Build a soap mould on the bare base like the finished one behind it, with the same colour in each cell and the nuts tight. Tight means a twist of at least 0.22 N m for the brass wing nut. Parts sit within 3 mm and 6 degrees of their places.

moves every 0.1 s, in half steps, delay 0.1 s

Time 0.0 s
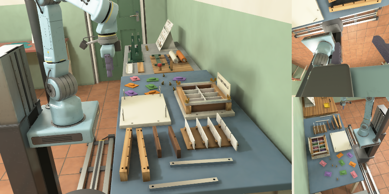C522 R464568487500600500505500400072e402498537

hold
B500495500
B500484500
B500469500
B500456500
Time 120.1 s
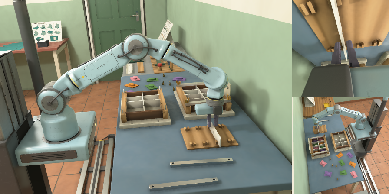C522 R562638494501600500400501494015e489553507

R496512499500502500500
R498502500
R498500500
hold
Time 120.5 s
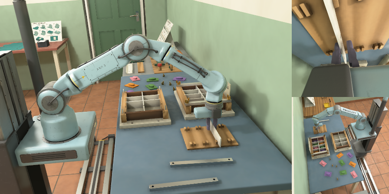C522 R561641494501600500400501495015e489553507

hold
R500500500500500500485
hold
hold
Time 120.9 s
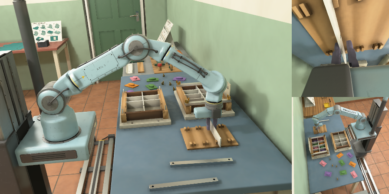C522 R561641494501600500400501495011e489553507

hold
hold
hold
R500498500
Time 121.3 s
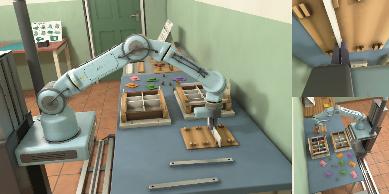C522 R561641494501600500400501495003e489553507

R500486500
R500474500
R500470500
R500474500
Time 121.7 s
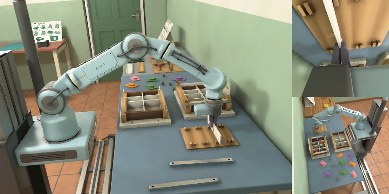C522 R561637494501600500400501495003e488552507

R500484500
hold
hold
R489478506500492500500
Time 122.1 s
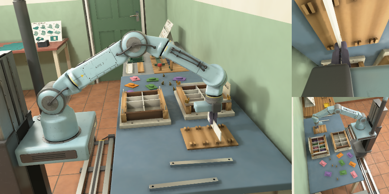C522 R561634494501600500400501495003e487550507

R477456517500484500500
R455440531500474500500
R439440543498464500500
R423448552498456500500
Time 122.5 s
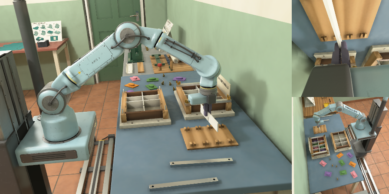C522 R552623501501600500403501476003e478537510

R414466560500450502500e434426509
R412484560500448502500
R410494561500446500500
R410500563500446500500
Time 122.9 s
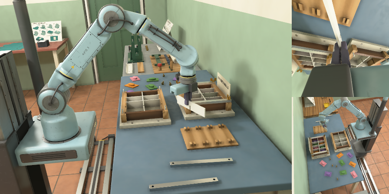C522 R535618512501600500417501444003e467525512

R412500560498448502500
R410500561498446502500
R408500563500446500500
R410500563500448500500
